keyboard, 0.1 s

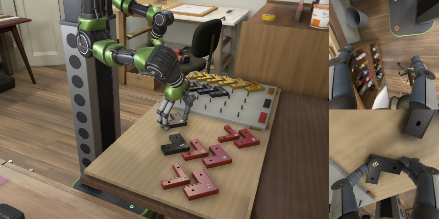R 54 497 838, 0 100 0, -77 0 -64, 75, tips 0 -46 146, 12 44 147, -12 47 146. L -5 502 1381, 19 96 -19, -76 27 59, 126, tips 0 75 145, 12 -74 147, -12 -74 147. Base. Camera 1420, 2 48 88, 100 -3 0

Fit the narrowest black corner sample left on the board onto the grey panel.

R> r4 x17 middle 0 -1 0
